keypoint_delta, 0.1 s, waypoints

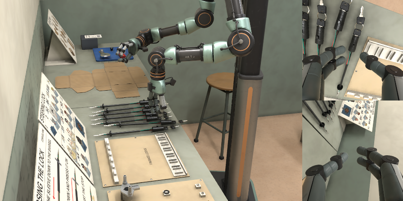R -148 604 1878, -54 21 -82, -1 -97 -24, 16, tips 0 -17 146, 12 16 147, -12 16 147. L 30 713 1483, 1 100 0, 45 0 -90, 26, tips 0 22 145, 12 -21 147, -12 -21 147. Base. Camera 804, 0 41 91, 100 -1 0

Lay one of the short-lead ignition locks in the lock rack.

R500500500501505502501496500t500500500i500501500m500501500 L502512499489501492504501507t500500500i500499500m500499500 B500500500
